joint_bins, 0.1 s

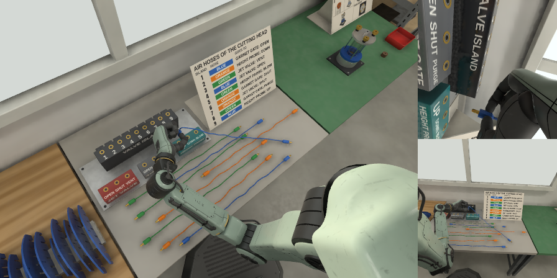R joints -44 0 113 -66 -75 -11, 555 136 132, 46 -80 -40, 88 46 9, 1, tips 22 42 128, 24 69 130, 8 55 75, -13 51 67. Torso joints 676. Base. Camera 101 243 948, 42 -21 -88, -32 -95 7

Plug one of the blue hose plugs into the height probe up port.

128 127 124 126 130 132 0 128 127 129 128 128 128 128 128 128 128 128 128 128 128 128 128
